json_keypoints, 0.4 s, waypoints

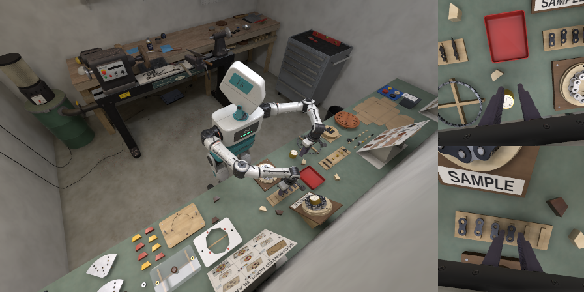R 536 36 902, 0 0 -100, 1 -100 0, 30. L 423 314 1007, 0 0 -100, 1 -100 0, 32. Base. Camera 757 -598 2095, -52 32 -79, 54 84 -1
{"right": {"points": [535.9, 35.7, 1021.9, 535.8, 60.7, 901.9, 536.3, 10.6, 901.9]}, "left": {"points": [423.6, 314.6, 1127.0, 423.2, 288.0, 1007.1, 422.8, 340.0, 1006.9]}, "base": [0.0, 0.0, 0.000]}

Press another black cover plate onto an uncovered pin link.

{"right": {"points": [536.5, 36.6, 1014.9, 536.6, 61.6, 894.9, 536.7, 11.6, 894.9]}, "left": {"points": [423.7, 314.5, 1127.0, 423.2, 288.0, 1007.1, 422.8, 340.0, 1006.9]}, "base": [0.0, 0.1, 0.000]}
